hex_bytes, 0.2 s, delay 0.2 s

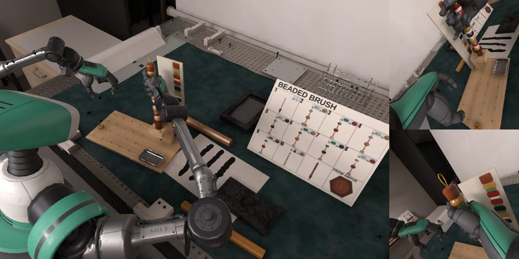R -193 595 781, -86 30 41, 40 -10 91, 0, tips 53 83 80, 21 46 76, 6 38 66, -9 32 64, -28 89 109. L -344 674 844, 0 100 0, -93 0 -36, 56, tips 15 -11 124, 24 -82 125, 6 -82 125, -10 -40 66, -22 -39 59. Base. Camera 1706, 0 72 70, 100 1 0

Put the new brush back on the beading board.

800800800800800800FFF8008008008008008008008008008008008008008008008008008008008008006BF800800800800800800800800800800800800800800800800800800
